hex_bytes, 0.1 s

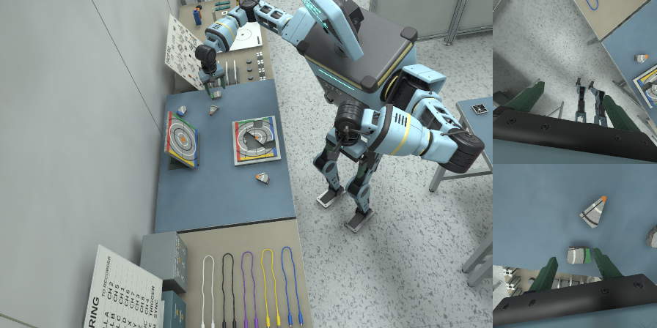R -334 1234 1349, 1 100 0, -91 1 -42, 67. L 159 985 685, 0 100 0, -65 0 76, 110. Base. Camera 2158, -12 80 58, 99 15 0

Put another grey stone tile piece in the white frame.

7B580D8127EB7F082A63B800800800800800800000800800800
